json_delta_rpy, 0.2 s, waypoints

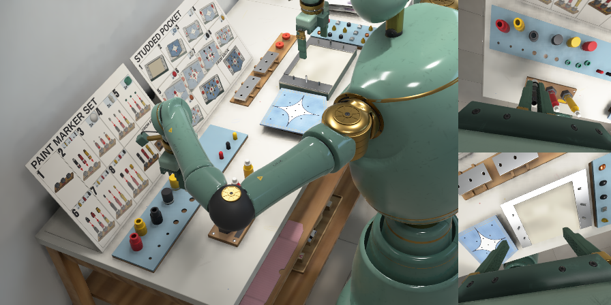R 466 -242 143, 0 0 -100, 0 -100 0, 110. L 433 412 171, 1 1 -100, 17 -98 -1, 11. Base. Camera -441 1212 1379, 48 -54 -69, -81 -58 -11

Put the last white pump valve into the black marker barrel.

{"right": {"position": {"x": 0.0, "y": 0.0, "z": 0.1}}, "left": {"position": {"x": -40.3, "y": -16.9, "z": 1.8}, "rotation": {"roll": -0.2, "pitch": 0.6, "yaw": 0.0}, "grip": 0.00}, "base": {"forward": 0.1, "left": 0.1, "turn_left": 0.0}}
